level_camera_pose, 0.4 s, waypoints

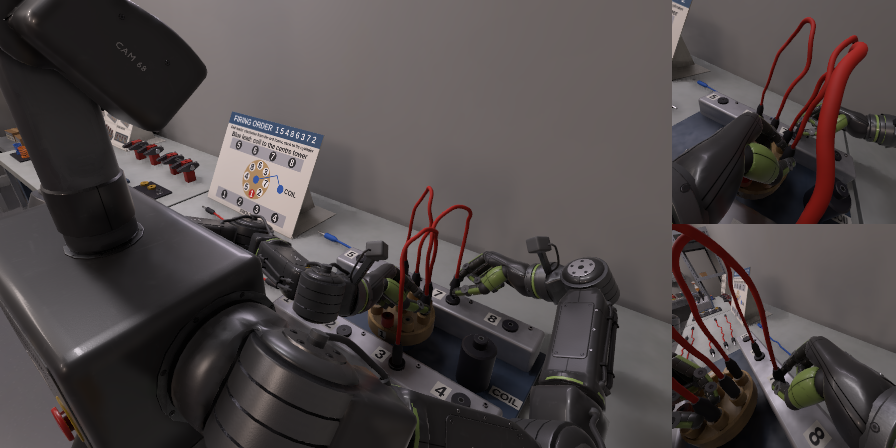R 225 497 601, -76 64 9, 5 -9 100, 2, tips 18 36 123, 16 60 125, 6 45 63, -10 43 55, -22 42 50. L 140 473 532, 81 59 -5, -6 0 -100, 2, tips 16 -36 124, 16 -60 125, 7 -46 62, -10 -43 55, -22 -42 51. Base. Camera 602, -1 50 86, 100 2 0
R556624400424564509505491600002t500500500i500500500m500500500r500500500l500500500 L535618383581559495494500400002t500500500i500500500m500500500r500500500l500500500 B500500500

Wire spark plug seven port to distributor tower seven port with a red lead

R556628400424564508505493600000t503538478i509458473m500500501r499500500 L536617383580559496495500400000t503468484i507533483m499500500l501499499
